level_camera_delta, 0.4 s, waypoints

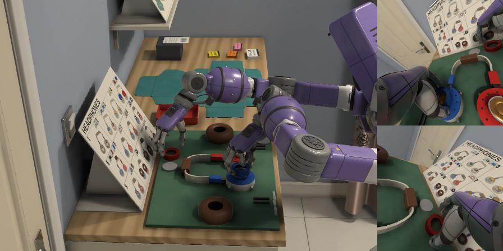R -82 943 1562, -3 100 -3, -78 -4 -63, 67, tips 15 6 125, 24 88 126, 6 88 125, -10 40 66. L 125 917 1401, -3 100 -2, 84 4 54, 47, tips 16 -15 124, 24 -76 125, 6 -77 125, -10 -43 56. Base. Camera 988, -1 48 87, 100 3 0

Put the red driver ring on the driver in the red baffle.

R500511500500500500501t500500500i500500500m500500500r500500499 L500506501500500500485t501485498i499507499m500507498r500501500 B500500500
